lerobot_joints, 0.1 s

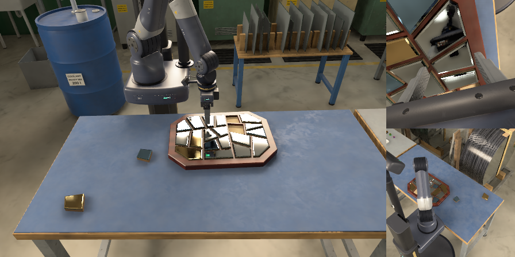R joints -49 38 112 0 30 -41, 285 260 62, 0 0 -100, -100 1 0, 79. Torso joints 530. Base. Camera 1194 263 722, -78 -5 -63, -3 100 -5
{"j1.pos": -48.9, "j2.pos": 38.0, "j3.pos": 111.8, "j4.pos": 0.2, "j5.pos": 30.3, "j6.pos": -40.8, "grip.pos": 72, "t1.pos": 530.0, "forward.pos": 0.0, "left.pos": 0.0, "turn_left.pos": 0.0}

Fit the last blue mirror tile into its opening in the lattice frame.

{"j1.pos": -48.6, "j2.pos": 36.4, "j3.pos": 112.2, "j4.pos": 0.2, "j5.pos": 31.6, "j6.pos": -32.1, "grip.pos": 35, "t1.pos": 530.0, "forward.pos": 0.0, "left.pos": -0.1, "turn_left.pos": 0.0}
